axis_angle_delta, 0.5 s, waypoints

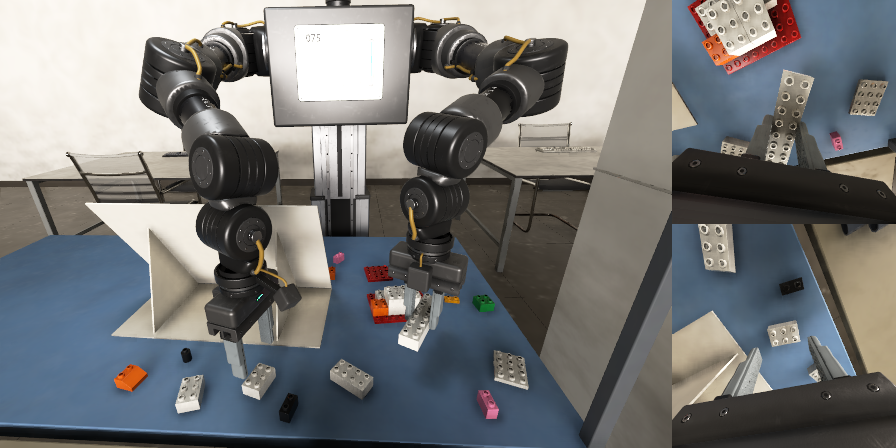R 621 -154 70, 0 0 -100, 93 -36 0, 62. L 569 119 86, 0 0 -100, 55 83 0, 30. Base. Camera 996 -26 436, -92 1 -38, 2 100 -2

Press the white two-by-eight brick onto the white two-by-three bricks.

right position: 0.0 0.0 0.0
left position: -7.4 -0.4 -0.2; rotation: 0.00 0.01 -1.00 34.8; gripper: 0.0
base: 0.0 0.0 0.0
